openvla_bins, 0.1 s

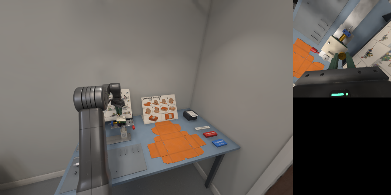R -233 131 831, 0 92 40, -86 -20 47, 23. Camera 707, 0 -92 -40

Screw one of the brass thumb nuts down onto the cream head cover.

128 130 129 128 128 128 1
